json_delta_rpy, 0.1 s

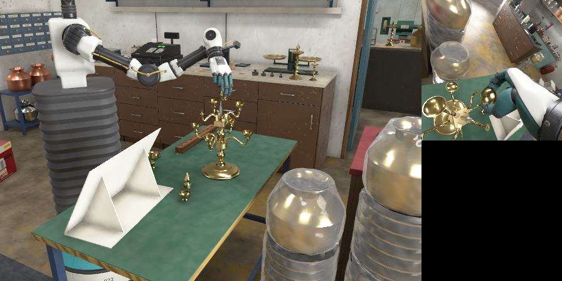R 541 -523 390, 1 2 -100, -3 -100 -2, 38, tips 15 19 124, 24 72 125, 6 72 125, -10 43 56, -22 42 51. Base. Camera 10 -1840 740, 31 88 -37, 94 -34 -1

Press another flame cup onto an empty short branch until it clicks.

{"arm": {"position": {"x": 4.5, "y": 0.8, "z": -2.0}, "rotation": {"roll": 0.0, "pitch": 0.3, "yaw": 0.0}, "grip": 0.24}, "base": {"forward": 11.7, "left": 13.0, "turn_left": -1.8}}
